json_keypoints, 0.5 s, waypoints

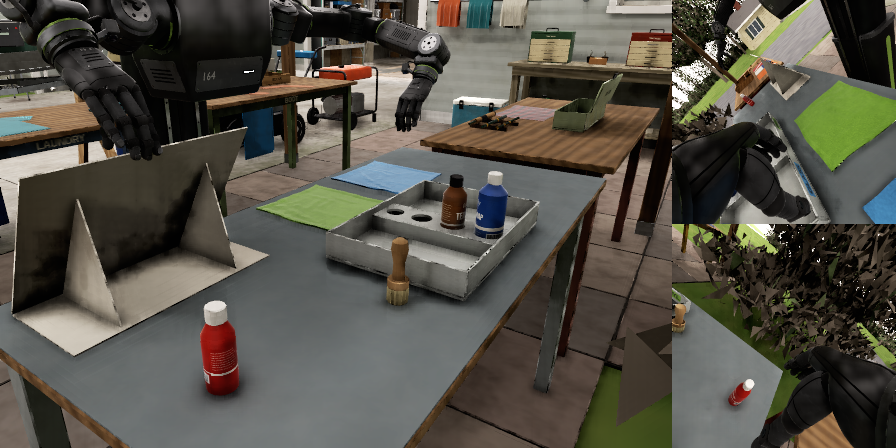R 424 -460 1117, 7 6 -100, 100 -5 7, 81, tips 13 -10 103, 18 89 104, 3 89 105, -11 90 102, -24 88 86. L 371 368 1006, 0 0 -100, 1 100 0, 60, tips 13 -3 104, 17 -76 105, 3 -76 105, -11 -76 102, -23 -78 91. Base. Camera 980 -810 1260, -54 76 -37, 82 58 0
{"right": {"points": [415.5, -467.3, 1236.7, 374.2, -457.4, 1113.7, 474.4, -462.0, 1120.8], "thumb": [12.6, -10.3, 103.3], "index": [17.7, 89.0, 104.3], "middle": [3.3, 89.5, 105.3], "ring": [-10.5, 89.9, 102.2], "little": [-23.7, 87.8, 85.8]}, "left": {"points": [371.5, 368.7, 1125.8, 372.0, 408.4, 1005.7, 371.0, 328.2, 1005.9], "thumb": [12.8, -3.1, 104.2], "index": [17.4, -75.9, 104.9], "middle": [3.5, -75.9, 104.7], "ring": [-10.6, -76.3, 102.1], "little": [-23.1, -77.9, 90.6]}, "base": [0.0, 0.0, 0.000]}

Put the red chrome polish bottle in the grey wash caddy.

{"right": {"points": [438.9, -479.8, 1140.7, 399.7, -477.4, 1016.6, 497.1, -454.4, 1027.1]}, "left": {"points": [371.8, 368.1, 1125.6, 372.2, 408.0, 1005.5, 371.2, 327.8, 1005.6], "thumb": [13.0, -3.0, 104.2], "index": [17.3, -76.0, 104.9], "middle": [3.5, -76.0, 104.7], "ring": [-10.7, -76.7, 102.2], "little": [-23.0, -77.8, 90.6]}, "base": [0.2, -0.1, 0.000]}
